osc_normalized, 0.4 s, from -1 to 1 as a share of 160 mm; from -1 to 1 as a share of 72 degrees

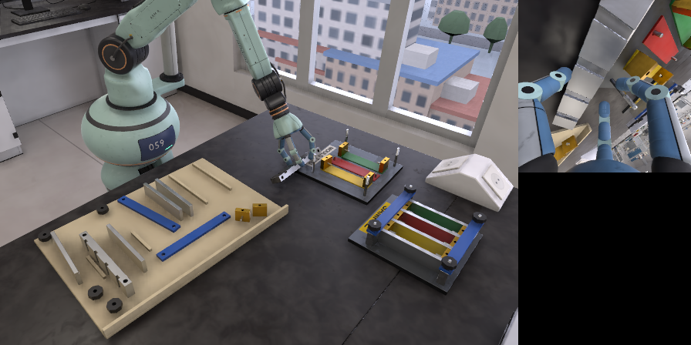R 551 209 48, 58 0 -81, 81 1 58, 58, tips 0 -58 147, 23 13 147, -23 13 147. Base. Camera 1130 -659 733, -54 61 -58, 75 66 0

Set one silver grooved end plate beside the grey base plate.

[-0.003, 0.002, -0.002, 0.002, -0.004, -0.001, -0.43, 0.000, -0.057, -0.018, 0.027, 0.018, -0.005, -0.027, 0.018, -0.005, 0.000, 0.000, 0.000]
